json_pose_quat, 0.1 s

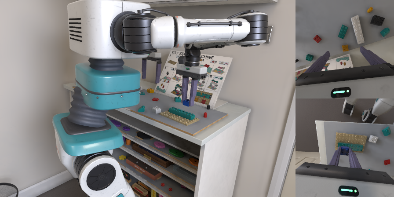R 396 -68 90, 1 0 -100, -19 98 0, 31. L 459 361 98, 0 0 -100, -10 100 0, 128. Base. Camera -243 -771 395, 50 81 -30, 86 -51 5
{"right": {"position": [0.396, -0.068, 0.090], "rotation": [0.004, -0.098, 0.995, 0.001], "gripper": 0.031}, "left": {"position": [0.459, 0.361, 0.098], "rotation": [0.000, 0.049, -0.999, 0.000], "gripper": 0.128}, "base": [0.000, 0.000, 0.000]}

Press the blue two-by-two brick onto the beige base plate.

{"right": {"position": [0.360, -0.080, 0.079], "rotation": [0.000, -0.111, 0.994, 0.002], "gripper": 0.000}}
